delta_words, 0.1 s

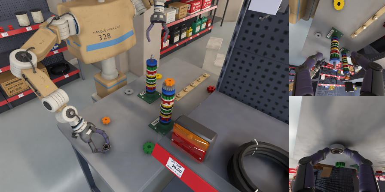R -177 732 503, 57 82 -7, 14 -1 99, 35, tips 0 -26 146, 0 26 147. L 78 447 1046, -5 88 -47, 99 0 -10, 74, tips 0 46 146, 0 -45 147. Base. Camera 754, 0 65 76, 100 -1 0

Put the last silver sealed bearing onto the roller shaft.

R up 17 away 1 close 14t500506499i500492498 L right 0t500500500i500500500
